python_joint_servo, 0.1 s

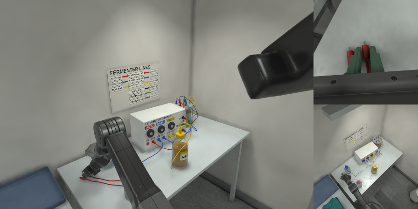R joints 7 70 51 52 27 -70, 841 -54 776, 66 28 -70, 38 -92 0, 15. Torso joints 430. Base. Camera -147 254 1537, 69 -64 -33, -68 -73 -3
arm.servo_j([0.118, 1.216, 0.899, 0.905, 0.463, -1.222])
arm.gripper.move(0.015)
torso.move(0.430)
base.move(0.000, 0.000, 0.000)

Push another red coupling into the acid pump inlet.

arm.servo_j([0.117, 1.218, 0.898, 0.903, 0.463, -1.219])
arm.gripper.move(0.000)
